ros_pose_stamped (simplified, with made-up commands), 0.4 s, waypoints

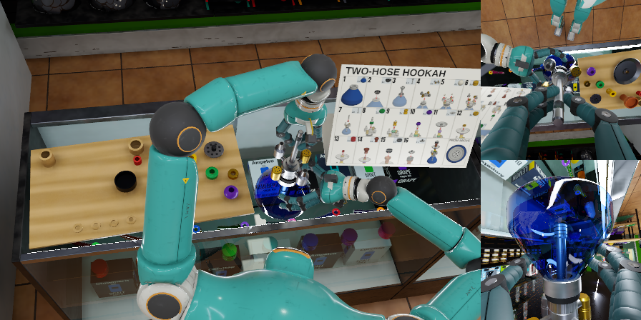R 408 32 87, 8 91 -42, -100 8 -2, 90, tips 0 -52 146, 12 62 148, -12 48 147. L 407 47 275, 1 1 -100, -24 97 0, 4, tips 0 11 145, 12 -10 146, -12 -10 146. Base. Camera -257 95 1190, 54 6 -84, 22 -97 7
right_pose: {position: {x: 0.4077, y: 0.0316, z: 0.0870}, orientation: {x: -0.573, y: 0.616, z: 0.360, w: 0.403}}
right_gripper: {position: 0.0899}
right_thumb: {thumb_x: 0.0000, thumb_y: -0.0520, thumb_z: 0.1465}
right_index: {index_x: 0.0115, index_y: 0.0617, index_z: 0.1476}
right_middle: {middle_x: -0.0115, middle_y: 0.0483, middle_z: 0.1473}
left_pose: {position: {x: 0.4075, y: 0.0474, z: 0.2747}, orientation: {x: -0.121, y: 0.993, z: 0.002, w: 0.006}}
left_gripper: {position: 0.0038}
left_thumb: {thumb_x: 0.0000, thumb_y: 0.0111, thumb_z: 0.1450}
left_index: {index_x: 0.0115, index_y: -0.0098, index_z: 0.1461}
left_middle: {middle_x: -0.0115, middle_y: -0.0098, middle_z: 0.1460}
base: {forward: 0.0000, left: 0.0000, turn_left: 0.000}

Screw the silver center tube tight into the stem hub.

right_pose: {position: {x: 0.4073, y: 0.0328, z: 0.0781}, orientation: {x: -0.576, y: 0.618, z: 0.359, w: 0.397}}
right_gripper: {position: 0.0752}
right_thumb: {thumb_x: 0.0000, thumb_y: -0.0347, thumb_z: 0.1464}
right_index: {index_x: 0.0115, index_y: 0.0475, index_z: 0.1497}
right_middle: {middle_x: -0.0115, middle_y: 0.0348, middle_z: 0.1467}
left_pose: {position: {x: 0.4111, y: 0.0475, z: 0.2745}, orientation: {x: 0.174, y: 0.985, z: 0.003, w: 0.003}}
left_gripper: {position: 0.0000}
left_thumb: {thumb_x: 0.0000, thumb_y: 0.0014, thumb_z: 0.1405}
left_index: {index_x: 0.0115, index_y: -0.0032, index_z: 0.1437}
left_middle: {middle_x: -0.0115, middle_y: -0.0035, middle_z: 0.1438}
base: {forward: -0.0001, left: 0.0000, turn_left: 0.000}
